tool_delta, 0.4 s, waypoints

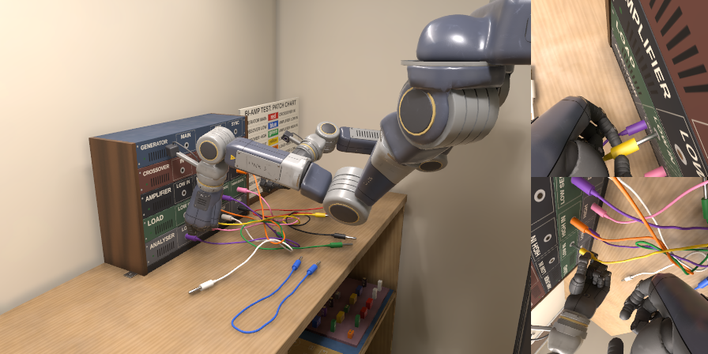R -7 281 1001, -63 -27 -73, -27 96 -12, 12, tips 17 28 107, 17 66 108, 7 44 74, -10 41 66, -21 39 59. L -158 405 981, 1 66 75, 36 -71 61, 2, tips 18 -34 106, 18 -57 108, 6 -45 62, -10 -44 55, -22 -42 50. Base. Camera 1311, 0 28 96, 100 1 0

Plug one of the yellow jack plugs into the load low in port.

R500500500500500500501t500500499i500500500m500500500r500500500l500500500 L509501498500511500498t501493497i501508495m500500500r500500500l500500500 B500500500
